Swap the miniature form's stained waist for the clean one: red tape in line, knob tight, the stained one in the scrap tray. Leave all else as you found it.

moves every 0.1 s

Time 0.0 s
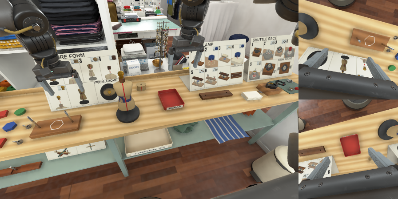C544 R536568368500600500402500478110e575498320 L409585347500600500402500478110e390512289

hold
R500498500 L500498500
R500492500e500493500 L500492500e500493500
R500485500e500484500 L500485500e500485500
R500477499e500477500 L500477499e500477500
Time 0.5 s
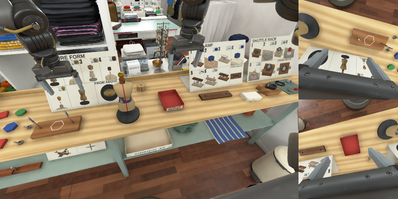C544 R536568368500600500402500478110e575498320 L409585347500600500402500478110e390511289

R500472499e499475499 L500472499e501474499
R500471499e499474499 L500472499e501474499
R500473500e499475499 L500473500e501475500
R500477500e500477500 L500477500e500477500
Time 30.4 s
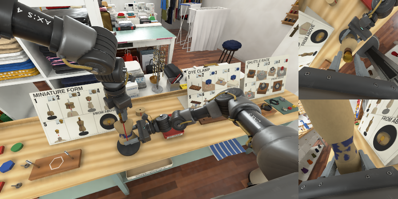C544 R465643324406526477476500597058e582587331 L470600325499600500559500419035e427495291

L500500500500562500500e503497497
L499500501500561499500
L499500501500561499500e500500499
L499500501500562500500e501499500
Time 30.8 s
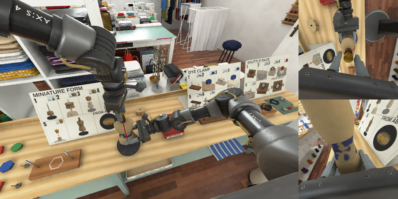C544 R465642324406526477476500597058e582586331 L470599325500600500479500402035e429494290

L500500500500563500500e500501501
L500500500500562500500e500501501
L500500500499547500500
L499500500500524500500
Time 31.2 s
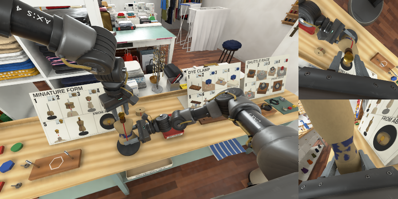C544 R465643324406526477476500597058e582587331 L470600325500600500420500440035e429494290

L499500500500507500500
L500500500500501500465
hold
L500500501
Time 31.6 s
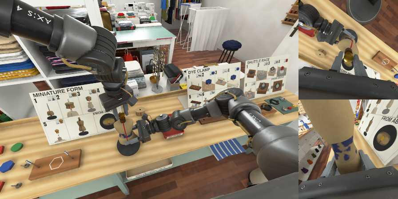C544 R465643324406526477476500597058e582587331 L470600325500600500418499442025e429494290

hold
hold
L500500501500485500500
L500500501500463500500
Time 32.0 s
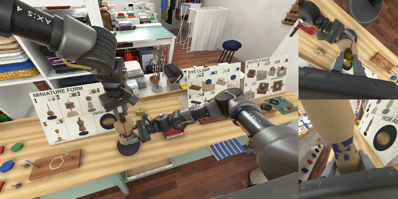C544 R465643324406526477476500597058e582586331 L470600325500600500426499433024e429494290

L500500501500446500500
L500500501500439500500
L500499501500437500500
L500499501500437500500e492508505
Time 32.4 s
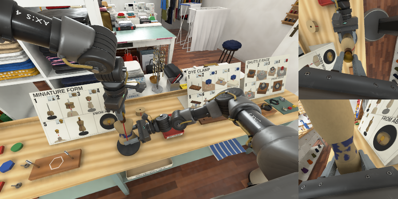C544 R465643324406526477476500597058e582586331 L470600325500600499498499400024e425498293

L500499501500438500500
L500499500500438500500
L500499500500438501500
L500499500500438501500
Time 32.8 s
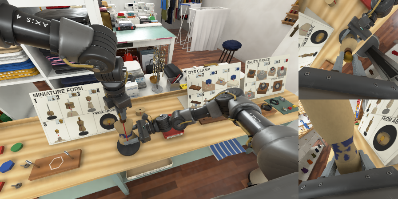C544 R465643324406526477476500597058e582586331 L470600325500600499573500432024e421502295

L500499500500438500500e495509505
L500499500501438500500
L500499500501439500500
L500499500500438500500
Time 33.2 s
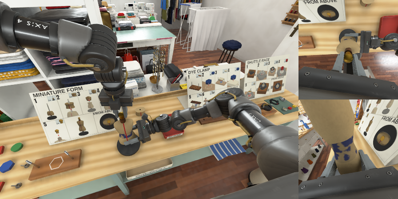C544 R465643324406526477476500597058e582587331 L469600325500600500600500508024e419506297

L500500500500438500500
L500500500500438500500e497509504
L501500500500438500500
L501500500500438500500
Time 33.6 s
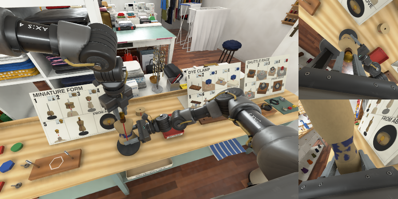C544 R465642324406526477476500597058e582586331 L469599325500600500560500580024e417510299

L501499500500438500500e500504502
L501499500500439500500e502498500
L501499501500439500500
L501499501500438500500e502498499
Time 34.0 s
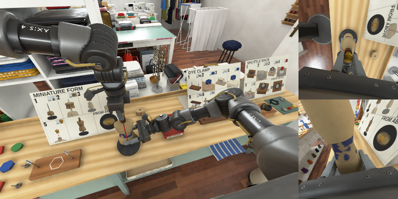C544 R465643324406526477476500597058e582587331 L469600325500600500481500598024e416511300

L501499501500438500500e502498499
L501499500500439500500
L501499501500453500500
L501499501500476500500
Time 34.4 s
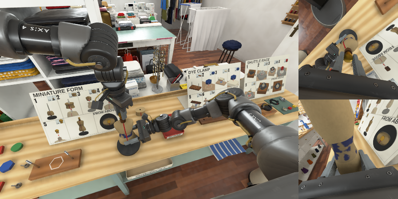C544 R466643324406526477476500597058e582587331 L470599325500600500421500562024e416512300

L501499501500493500500
hold
hold
L500500500500500500500
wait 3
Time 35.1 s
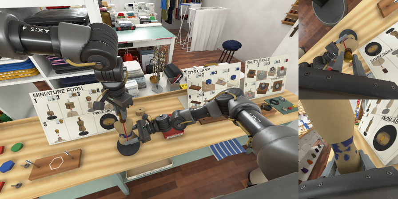C544 R465643324406526477476500597058e582587331 L469599325499600500419500559024e416513300

L500500500500500500500
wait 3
L500500500500500500514
L500500500500500500511
hold
hold
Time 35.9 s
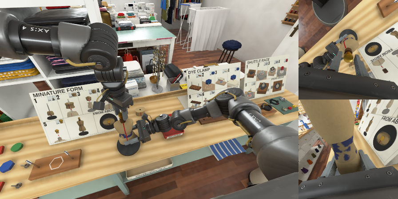C544 R465643324406526477476500597058e582587331 L469599325500600500419500559035e416513300

L499500500500501500500
L500500501500517500500e502492497
L500500501500540499500
L501499501500556500500e505487494
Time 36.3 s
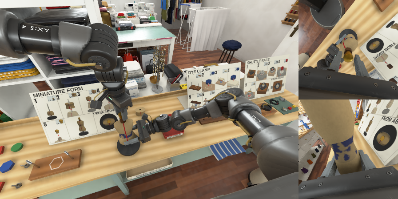C544 R465643324406526477476500597058e582587331 L470600325500600500435500576035e417511299

L500500500500562500500
L500500500500562500500e506487494
L499500500500562500500
L499500500500562500500
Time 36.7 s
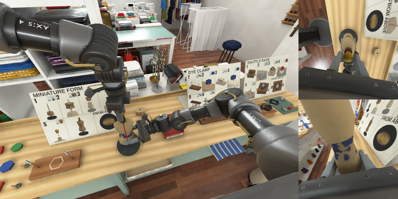C544 R465643324406526477476500597058e582587331 L470599325500600500513500599035e419506297

L500500500500561500500e505490494
L500500501500561500500
L499500500500561500500
L499500500499562500500e507488494
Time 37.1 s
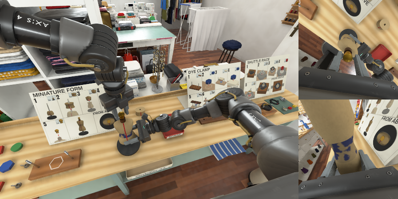C544 R465642324406526477476500597058e582586331 L470599325499600500582500557035e421502295

L499500500499562499500
L499500501500562499500
L499500501500562500500e508489493
L500500501500562500500
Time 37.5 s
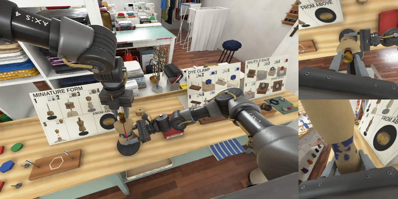C544 R465643324406526477476500597058e582587331 L469600325500600500597500477035e424498293

L501499500500562500500
L500499500500562499500e509489493
L499500500500562499500
L499500500500562500500
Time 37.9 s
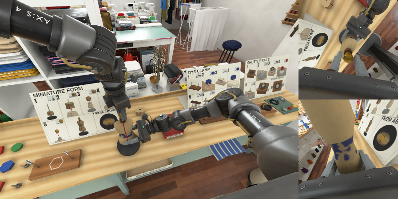C544 R465643324406526477476500597058e582587331 L470599325500600500548500413035e428494290

L500500501500562500500e502499499
L500500501500562500500
L499500501500562499500e499501500
L499500500500562500500e499501500
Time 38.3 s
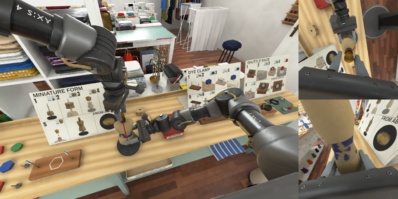C544 R465643324406526477476500597058e582587331 L470599325500600500467500406035e429493289

L499499500500561500500
L500500500500545500500
L500500500500522500500
hold
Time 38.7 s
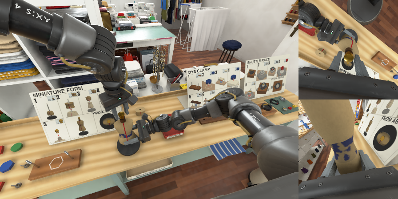C544 R465642324406526477476500597058e582586331 L470599325500600500419500442035e430493289

L499500501500501500465
hold
hold
L500500500
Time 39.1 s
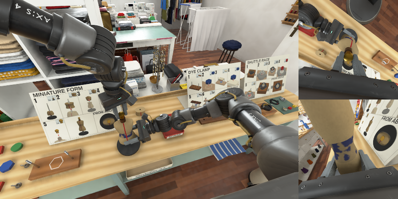C544 R465642324406526477476500597058e582586331 L469599325500600500418500442025e430492289

L501500500500499500500
L501500500500483500500
L501500500500461500500
L501499500500444500500
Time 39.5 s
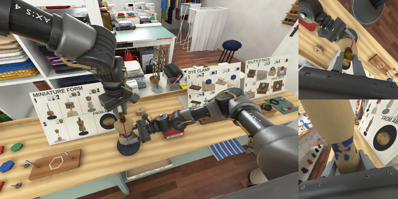C544 R465642324406526477476500597058e582586331 L469599325500600500433500425024e429494290

L501499501500438500500
L501499501500438500500
L502499501500437499500e491508506
L502499500501437500500
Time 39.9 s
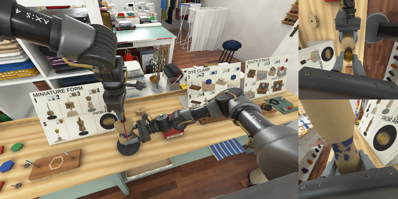C544 R466642324406526477476500597058e582586331 L469599325499600499510499400024e425498293

L502499501501437500500
L501499501501438499500
L501499501501437499500
L501499501501437500500e493509505
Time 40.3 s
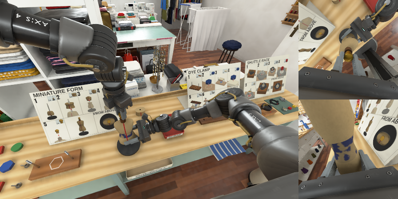C544 R466643324406526477476500597058e582587331 L469599325500600499581500441024e421502295

R500500500500500500500 L501499502501437500500
L501499502501437500500
L501499502501437500500
L500499502501437500500e496509504
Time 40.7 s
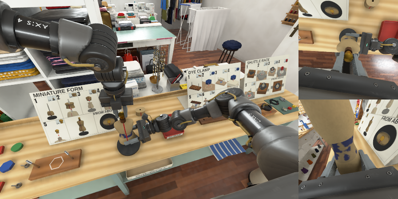C544 R466643324406526477476500597058e582587331 L470599325500600499598500520024e419506297

L500499502500438500500
L500499502500437501500
L499498502500437501500
L499499502500437501500e497508504
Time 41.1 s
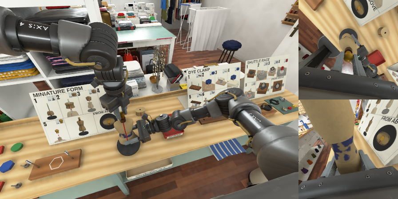C544 R465643324406526477476500597058e582586331 L470599325500600499551501586024e417510299

R500500500 L499499501500436501500e500499500
L499499501500437501500
L499499501500437501500e500500500
L498499501500437500500e501497498
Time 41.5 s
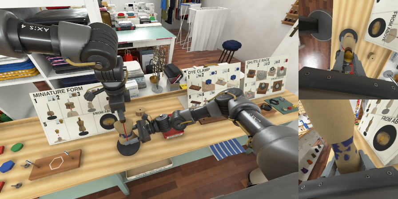C544 R465643324406526477476500597058e582587331 L470599325500600500470500595024e416511300

L498499500500438500500
L499498500500454501500
L499498500500477501500
L499498500
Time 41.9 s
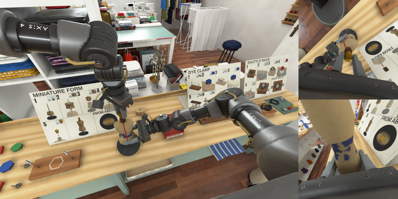C544 R465643324406526477476500597058e582586331 L470599325500600500420500560024e416511299

hold
hold
hold
L499492500500500500500
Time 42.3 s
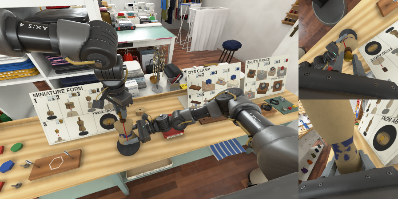C544 R465643324406526477476500597058e582586331 L469598325500600500420500560024e416511299

L497484498
L488484490
L478491480e475490488
L467502473e463496487
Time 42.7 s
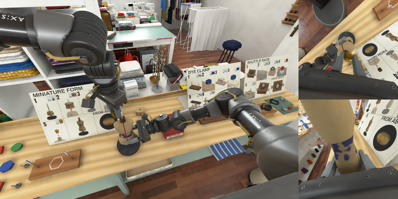C544 R465643324406526477476500597058e582586331 L464593321500600500420499560024e411508296

R500500500500500500533 L463513470e459504488
L466527472e463516495
L473539477e472526502
L479547481e480532507
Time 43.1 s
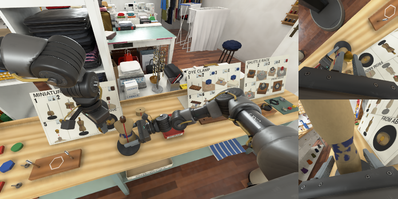C544 R466643324406526477476500597090e582586331 L451605311500600500420500560024e398513294

R502500501 L483549482e485534508
R510497502 L484550483e486536508
R521493504 L484551484e487538507
R535489508501500496500 L486552488e489540507
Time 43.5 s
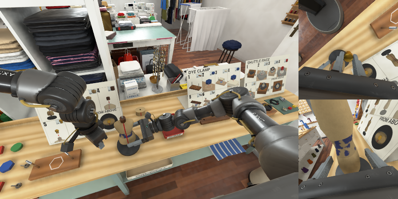C544 R471641325406526477476500597091e586585331 L445625304500600500420500560024e392527297

R543485511502500491489 L490553491
R543478512505500481500 L494554494
R539474510506499474500 L497554495
R529474507507499473500 L498551497
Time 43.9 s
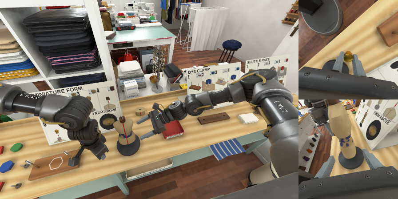C544 R486633329416550480477500597080e596566331 L442646302500600499420500560024e390545300

R521480504505500477500 L498546499
R511488501503500486500 L499532500e502524502
Re495483502 L500520500
L500511501
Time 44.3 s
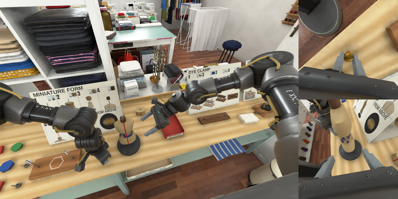C544 R491629330426564482477500597080e597551332 L442658302500600500420500560024e391556301

L501509500
L500506500
hold
hold
